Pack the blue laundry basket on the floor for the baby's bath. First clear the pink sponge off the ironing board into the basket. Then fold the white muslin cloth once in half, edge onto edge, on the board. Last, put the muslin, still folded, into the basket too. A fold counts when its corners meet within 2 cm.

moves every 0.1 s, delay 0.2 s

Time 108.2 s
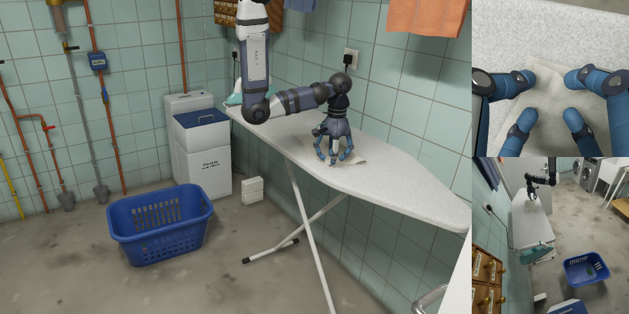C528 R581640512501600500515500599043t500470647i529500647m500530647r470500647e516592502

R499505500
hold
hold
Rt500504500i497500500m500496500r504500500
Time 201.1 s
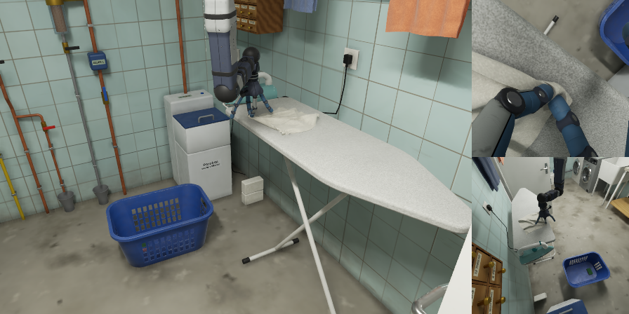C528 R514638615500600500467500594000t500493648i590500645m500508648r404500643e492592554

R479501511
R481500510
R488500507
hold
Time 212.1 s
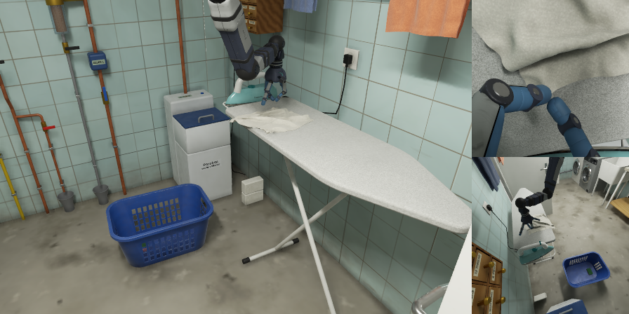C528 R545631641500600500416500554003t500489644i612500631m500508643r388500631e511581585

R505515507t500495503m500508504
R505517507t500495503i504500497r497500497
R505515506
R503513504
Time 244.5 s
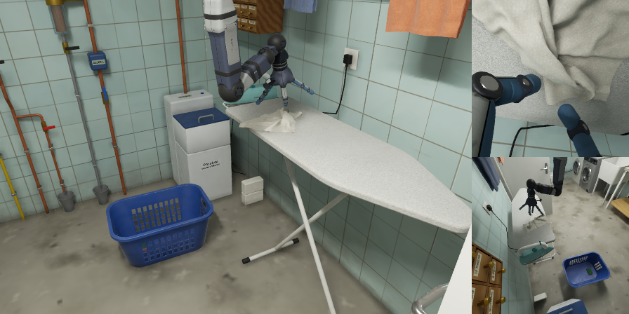C528 R551619601520596518493484598030t500477647i614500630m500523647r386500629e494592552

R497498483497490497500
R499499494
hold
hold
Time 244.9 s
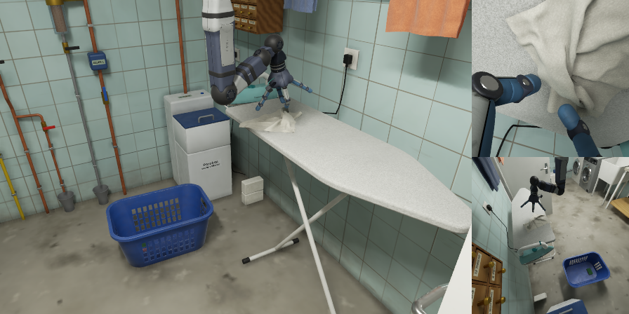C528 R550618593522596517477488597030t500477647i614500630m500523647r386500629e490592548

R498509479498503501500
R496517457495506503500
R493521447493506506500
R495519453493506507500
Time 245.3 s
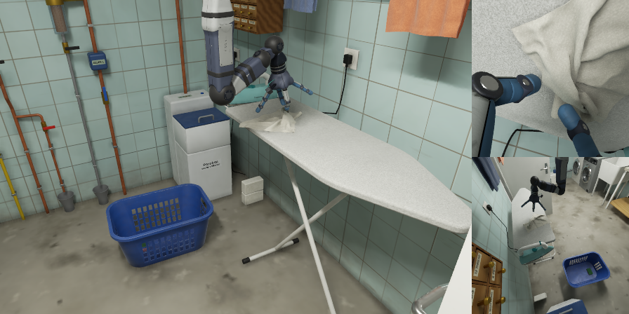C528 R549622584520597513481491598030t500477647i614500630m500523647r386500629e485592545

R496512469495504506500
hold
hold
hold
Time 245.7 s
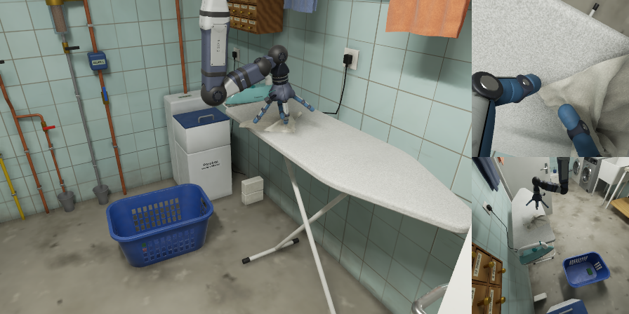C528 R547627571513599506487496599030t500477647i614500630m500523647r386500629e481592545

R507506508500503501500
R513511517500505502500
R516512522500506503500
R515512521500506504500
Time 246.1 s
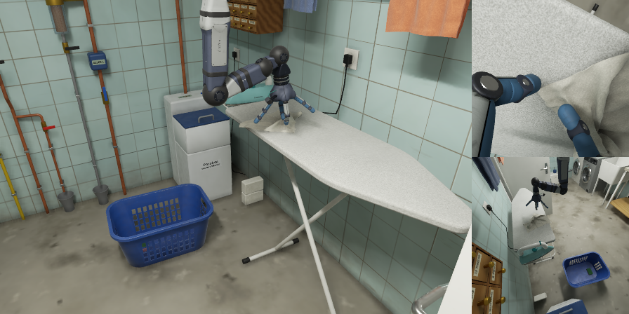C528 R550630574512599505491496600030t500477647i614500630m500523647r386500629e485592546

R516513521499506506500
R515512519497506507500
R509507513498504505500
hold
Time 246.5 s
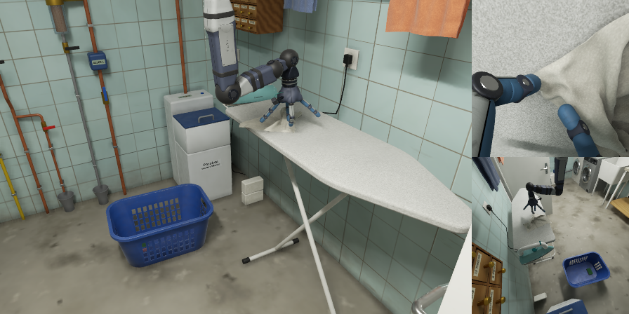C528 R555634582505600503499497600030t500477647i614500630m500523647r386500629e494592550

hold
hold
R502505500500505501500
R504511501499510502500
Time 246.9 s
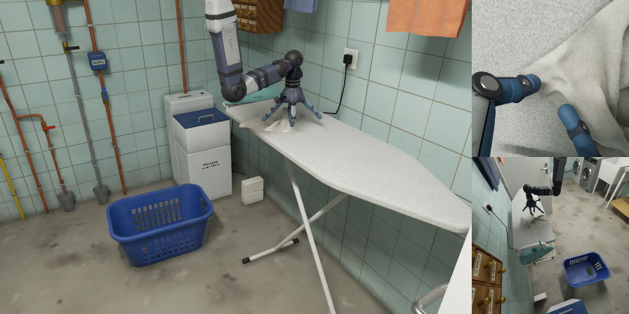C528 R557636584502600501502499600030t500477647i614500630m500523647r386500629e499592553

R504512501499509502500
R502510501500505501500
R500509500500502500500
R500508500
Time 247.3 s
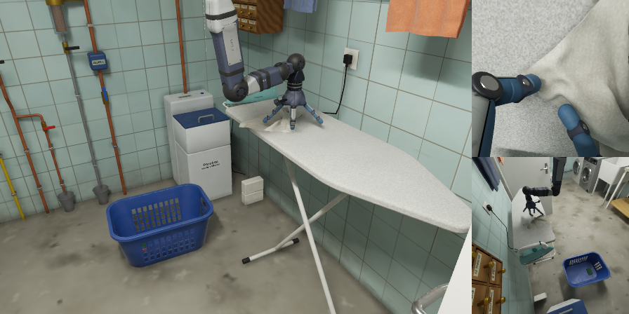C528 R558640584500600500513500599030t500477647i614500630m500523647r386500629e500591554

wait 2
Rt500501500
hold
Rt500502500m500499500
Rt500505500m500495500
hold
Rt500505500m500495500
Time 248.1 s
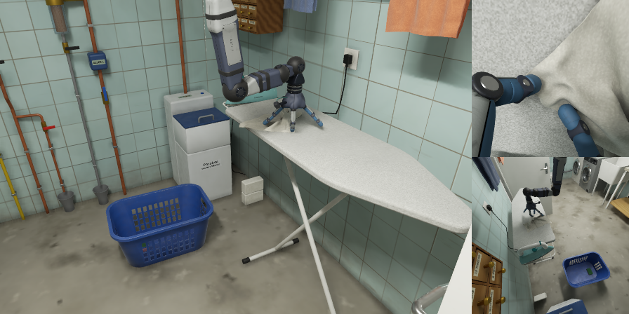C528 R558642584500600500513500599029t500477647i614500630m500523646r386500629e500591553

Rt500505500m500495500
Rt500505500m500495500
Rt500505500m500495500
Rt500505500m500495500
